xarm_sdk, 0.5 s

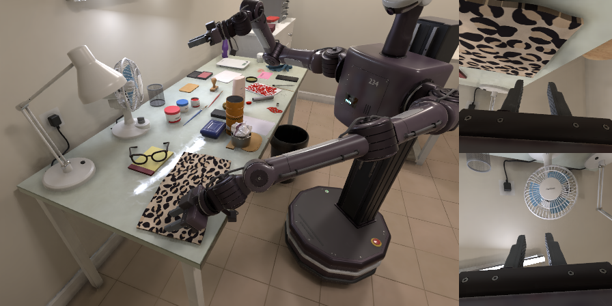R 616 -448 363, 87 -35 -34, 37 93 0, 30. L 854 131 58, 67 -37 -64, 44 90 -5, 38. Camera 878 604 631, -30 -74 -60, -93 37 1
right.set_servo_cartesian([616.2, -447.9, 362.9, 179.6, 70.0, 157.7])
right.set_gripper_position(234)
left.set_servo_cartesian([853.7, 130.9, 58.5, -175.1, 50.1, 157.5])
left.set_gripper_position(294)

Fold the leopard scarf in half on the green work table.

right.set_servo_cartesian([615.8, -447.8, 354.9, 179.5, 70.1, 157.7])
left.set_servo_cartesian([853.8, 131.4, 50.4, -175.1, 50.1, 157.6])
